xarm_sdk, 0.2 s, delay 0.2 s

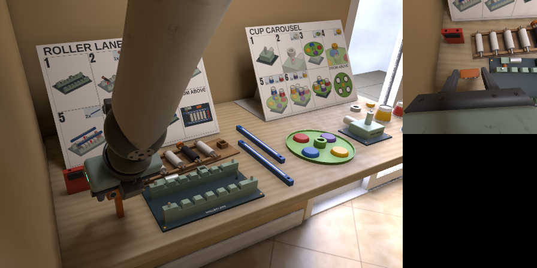R 583 304 68, 59 6 -81, 10 -100 0, 51. Base. Camera 106 378 425, 78 -41 -47, -46 -89 1
arm.set_servo_cartesian([582.7, 303.9, 68.4, -179.9, -36.3, 5.6])
arm.set_gripper_position(393)
base.move(0.0, 0.0, 0.0)

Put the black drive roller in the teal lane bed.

arm.set_servo_cartesian([582.8, 303.7, 79.2, -179.9, -36.2, 5.5])
base.move(0.0, -0.2, 0.0)
